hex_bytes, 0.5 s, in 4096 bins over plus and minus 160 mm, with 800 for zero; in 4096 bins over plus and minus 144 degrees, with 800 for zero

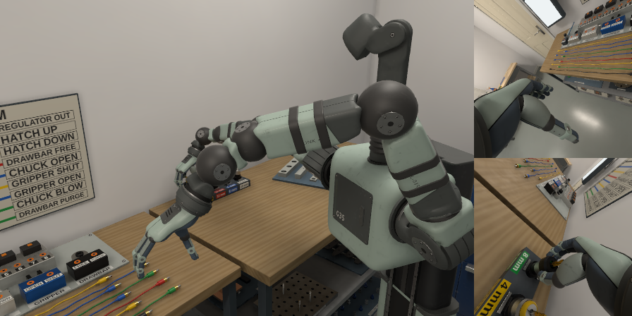R -209 631 1411, 1 100 0, -82 1 -57, 28, tips 14 19 104, 20 59 105, 5 60 105, -8 34 54. L -137 424 614, 0 100 0, 94 0 33, 81, tips 13 10 103, 18 -89 104, 3 -89 105, -11 -90 102. Base. Camera 1579, -1 35 94, 100 3 0

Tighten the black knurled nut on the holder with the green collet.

8178088028008039BADA27F97E580F8007E38017FF7F28068008017E2800800800800800800000800800800800800800800800800800800800800800800
